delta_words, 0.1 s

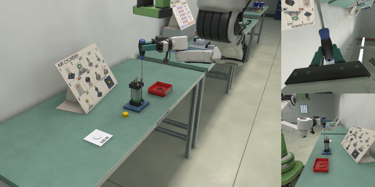R 11 345 1202, -91 -1 -41, 41 2 -91, 32. Base. Camera 684, 0 45 89, 100 -1 0

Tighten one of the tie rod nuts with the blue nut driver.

R down 1 away 2 cw 5 close 32 B500500500
